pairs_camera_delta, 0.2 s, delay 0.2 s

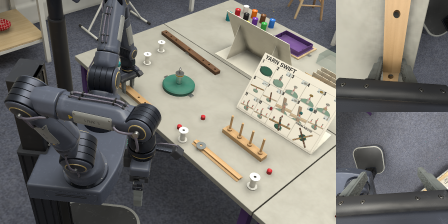R -72 191 1058, -7 75 66, -8 65 -75, 110. L -203 -115 2000, -7 75 66, -76 39 -52, 36. Base. Camera 1260, 7 -75 -66

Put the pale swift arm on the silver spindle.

R: position x=+0 y=+0 z=+0 | L: position x=+11 y=-15 z=-10 rotation rx=+0.1 ry=-1.9 rz=-1.7 grip=-36 | base forward=+0 left=+0 turn_left=+0.0
